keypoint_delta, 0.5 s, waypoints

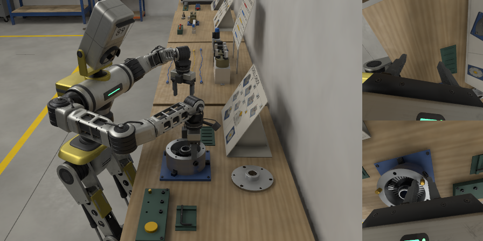R 32 809 1195, 0 100 0, -4 0 -100, 25. L -6 758 1618, 0 100 0, 85 0 -53, 80. Base. Camera 912, -1 48 87, 100 2 0

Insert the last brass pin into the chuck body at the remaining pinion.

R470484476500500506499500493 L500500500 B500500500
